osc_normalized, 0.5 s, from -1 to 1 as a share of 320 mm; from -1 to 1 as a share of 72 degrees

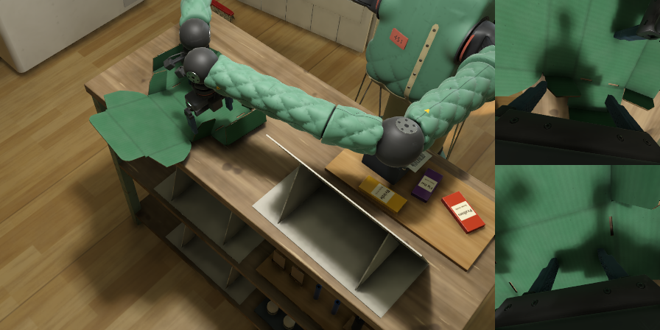R 702 -368 15, 1 0 -100, -11 -99 0, 74. L 788 -215 77, -9 1 -100, -99 10 9, 110. Camera 1406 545 1218, -41 -41 -81, -71 70 1

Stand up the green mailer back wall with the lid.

[0.000, 0.001, 0.000, 0.000, 0.000, 0.000, -0.35, -0.160, 0.015, 0.062, 0.012, 0.078, 0.003, -0.98]
